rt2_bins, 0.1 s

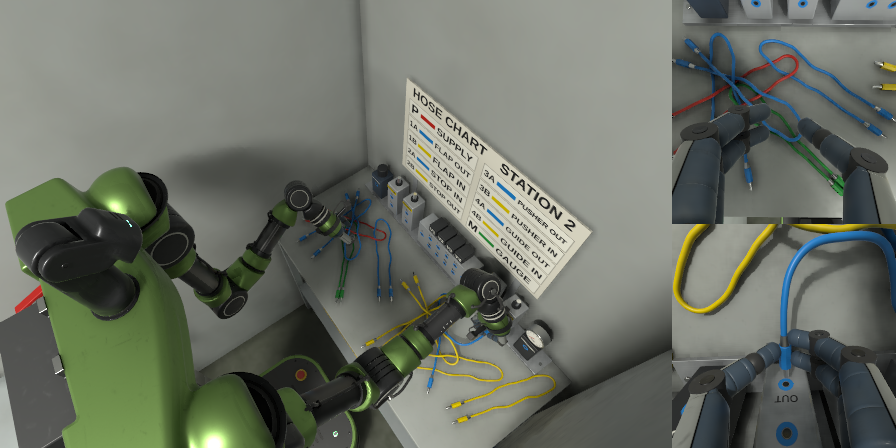R 673 -238 52, 6 0 -100, -5 100 0, 6, tips 0 -11 142, 12 12 145, -12 13 145. L 514 223 142, 47 0 -88, -8 -100 -4, 25, tips 0 21 145, 12 -21 147, -12 -21 147. Base. Camera 212 -380 1277, 22 48 -85, 83 -54 -10

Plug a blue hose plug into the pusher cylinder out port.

0 129 128 128 128 128 128 255 128 128 128 128 128 128 128 128 128 128 128 128 128 128 128 205 128 128 128 128 128 128 128 128 128 128 128 128
